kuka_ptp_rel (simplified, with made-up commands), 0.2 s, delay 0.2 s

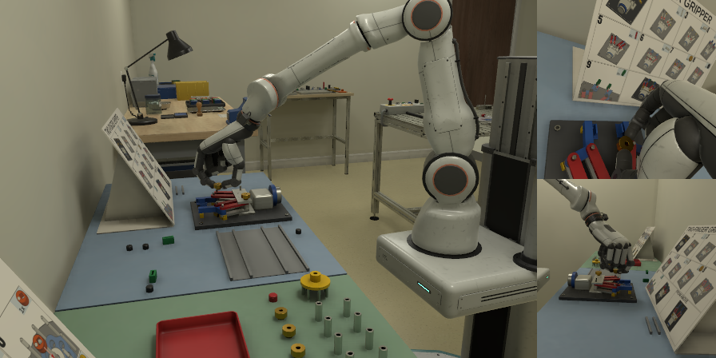R joints 37 6 114 -3 27 -8, 545 -326 893, 3 4 -100, 79 -62 0, 7, tips 24 46 154, 25 85 156, 9 64 89, -14 61 79, -31 60 72. Torso joints 387. Base. Camera 765 870 1264, -28 -92 -28, -96 29 -2

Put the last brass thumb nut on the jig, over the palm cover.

PTP_REL {A1 4.18, A2 0.40, A3 -0.80, A4 10.35, A5 5.24, A6 -20.44}
GRIP(0.0)
